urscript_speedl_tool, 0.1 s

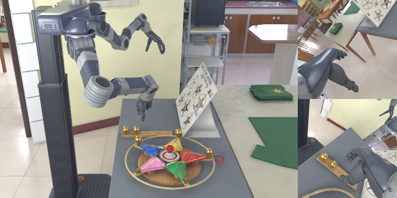R -30 744 1395, 0 100 0, -19 0 98, 50, tips 15 14 125, 24 79 126, 6 79 126, -10 40 66, -21 40 59. L 43 651 2171, -1 100 0, -91 0 42, 96, tips 15 12 123, 21 -106 124, 4 -106 125, -13 -107 122, -28 -104 102. Base. Camera 1650, 0 43 91, 100 -1 0

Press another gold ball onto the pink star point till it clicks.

speedl(in_tool([0.048, 0.057, 0.054, 0.02, -0.01, -0.21]), a=5) # right
rq_move(123) # right
set_thumb([0.000, 0.000, 0.000]) # right
set_index([0.000, 0.000, 0.000]) # right
set_middle([0.000, 0.000, 0.000]) # right
set_ring([0.000, 0.000, 0.000]) # right
set_little([0.000, 0.000, 0.000]) # right
speedl(in_tool([0.000, 0.000, 0.000, 0.00, 0.00, 0.00]), a=5) # left
rq_move(0) # left
set_thumb([0.000, 0.000, 0.000]) # left
set_index([0.000, 0.000, 0.000]) # left
set_middle([0.000, 0.000, 0.000]) # left
set_ring([0.000, 0.000, 0.000]) # left
set_little([0.000, 0.000, 0.000]) # left
set_base([0.000, 0.000, 0.00])
